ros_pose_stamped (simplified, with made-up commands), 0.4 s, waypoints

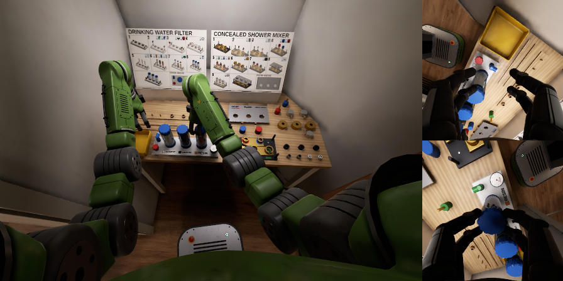R 562 -12 179, 0 0 -100, -86 51 -1, 36, tips 20 -26 146, 18 26 146, -18 26 146, -18 -27 146. L 611 244 216, 0 0 -100, 94 33 0, 58, tips 19 37 147, 18 -37 146, -18 -37 147, -18 36 146. Base. Camera 102 -7 846, 51 -6 -86, -12 -99 0
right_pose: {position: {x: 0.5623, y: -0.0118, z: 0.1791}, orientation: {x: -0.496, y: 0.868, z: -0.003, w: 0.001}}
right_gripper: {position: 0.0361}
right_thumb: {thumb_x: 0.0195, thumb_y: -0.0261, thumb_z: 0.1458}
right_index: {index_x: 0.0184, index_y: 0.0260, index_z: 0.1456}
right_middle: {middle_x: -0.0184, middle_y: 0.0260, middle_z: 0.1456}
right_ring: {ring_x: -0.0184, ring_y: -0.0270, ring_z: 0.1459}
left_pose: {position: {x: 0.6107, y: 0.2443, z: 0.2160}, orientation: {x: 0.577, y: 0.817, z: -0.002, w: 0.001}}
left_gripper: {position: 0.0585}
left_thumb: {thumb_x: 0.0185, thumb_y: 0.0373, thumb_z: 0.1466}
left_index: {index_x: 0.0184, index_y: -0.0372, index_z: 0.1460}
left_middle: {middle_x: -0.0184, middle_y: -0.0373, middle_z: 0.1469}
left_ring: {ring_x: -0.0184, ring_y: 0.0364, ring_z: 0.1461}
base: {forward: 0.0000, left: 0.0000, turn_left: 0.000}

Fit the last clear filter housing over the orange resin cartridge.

right_pose: {position: {x: 0.5623, y: -0.0118, z: 0.1771}, orientation: {x: -0.116, y: 0.993, z: -0.001, w: -0.003}}
right_gripper: {position: 0.0215}
right_thumb: {thumb_x: 0.0178, thumb_y: -0.0059, thumb_z: 0.1378}
right_index: {index_x: 0.0204, index_y: -0.0028, index_z: 0.1346}
right_middle: {middle_x: -0.0164, middle_y: -0.0036, middle_z: 0.1337}
right_ring: {ring_x: -0.0164, ring_y: 0.0041, ring_z: 0.1339}
left_pose: {position: {x: 0.6117, y: 0.2438, z: 0.2163}, orientation: {x: 0.579, y: 0.815, z: -0.001, w: 0.001}}
left_gripper: {position: 0.0593}
left_thumb: {thumb_x: 0.0184, thumb_y: 0.0376, thumb_z: 0.1468}
left_index: {index_x: 0.0184, index_y: -0.0379, index_z: 0.1461}
left_middle: {middle_x: -0.0184, middle_y: -0.0372, middle_z: 0.1469}
left_ring: {ring_x: -0.0184, ring_y: 0.0366, ring_z: 0.1461}
base: {forward: -0.0001, left: 0.0000, turn_left: 0.001}
